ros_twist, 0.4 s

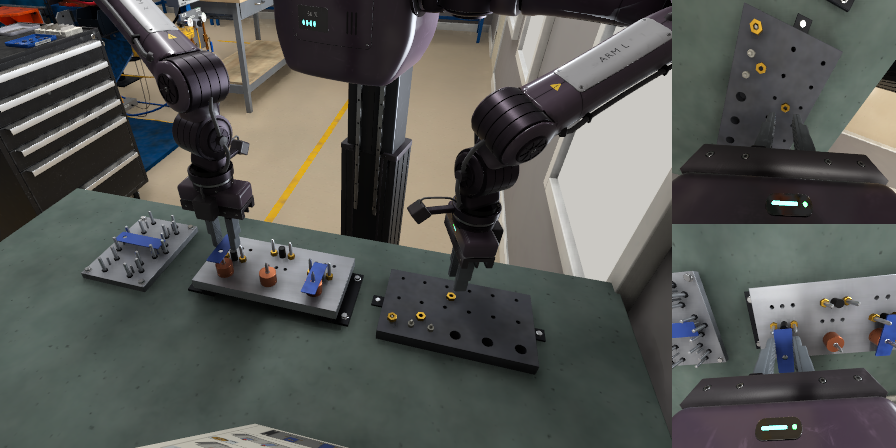R 429 -51 97, 0 0 -100, -23 97 0, 24. L 297 337 77, 0 0 -100, -86 -50 0, 24. Base. Camera 824 395 571, -69 -38 -61, -49 87 0

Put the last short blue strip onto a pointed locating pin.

right_twist: {linear: {x: 0.003, y: 0.005, z: -0.009}, angular: {x: 0.00, y: 0.00, z: 0.00}}
right_gripper: {position: 0.000}
left_twist: {linear: {x: 0.000, y: 0.000, z: 0.000}, angular: {x: 0.00, y: 0.00, z: 0.00}}
left_gripper: {position: 0.024}
cmd_vel: {linear: {x: 0.000, y: 0.000}, angular: {z: 0.000}}
